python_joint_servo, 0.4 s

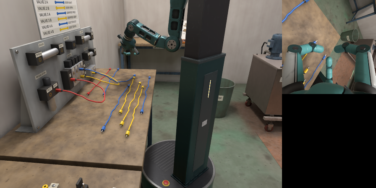R joints -30 -4 122 -15 -83 133, 421 55 982, 35 -56 -75, -54 -77 33, 32, tips 0 -24 136, 21 12 136, -21 12 137. Torso joints 796. Base. Camera -690 864 1290, 71 -56 -42, -62 -78 -2
arm.servo_j([-0.531, -0.073, 2.129, -0.260, -1.442, 2.326])
arm.gripper.move(0.032)
arm.move_thumb(0.000, -0.024, 0.136)
arm.move_index(0.021, 0.012, 0.136)
arm.move_middle(-0.021, 0.012, 0.137)
torso.move(0.796)
base.move(0.000, 0.000, 0.000)

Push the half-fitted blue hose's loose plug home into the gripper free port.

arm.servo_j([-0.528, -0.070, 2.133, -0.258, -1.449, 2.320])
arm.move_middle(-0.021, 0.012, 0.136)
torso.move(0.760)
